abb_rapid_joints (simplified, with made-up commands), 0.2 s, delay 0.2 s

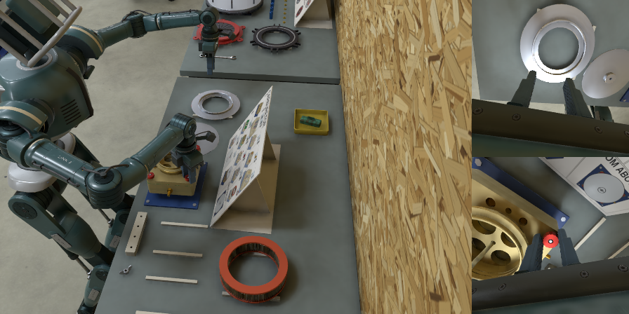R joints 83 27 -88 93 -96 90 -162, 476 -87 934, 0 0 -100, 74 -67 0, 25. L joints 57 70 -45 80 87 -100 8, 456 472 973, 0 -18 -98, 2 -98 18, 43. Torso joints 403. Base. Camera 769 -1126 2019, -10 72 -68, 99 12 -1
T_ROB_R: MoveAbsJ [83.3,26.9,-87.6,92.8,-96.2,89.7,-162.2], v10, fine, tool0;
T_ROB_R: g_MoveTo 24.9;
T_ROB_L: MoveAbsJ [57.0,69.5,-45.1,80.2,86.8,-100.0,8.0], v10, fine, tool0;
T_ROB_L: g_MoveTo 43.4;
Set_torso [403.1];
Set_base [0.0,0.0,0.0];

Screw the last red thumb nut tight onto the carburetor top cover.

T_ROB_R: MoveAbsJ [83.3,26.9,-87.6,92.8,-96.2,89.7,-160.4], v10, fine, tool0;
T_ROB_R: g_MoveTo 0.0;
Set_base [0.0,0.1,0.0];
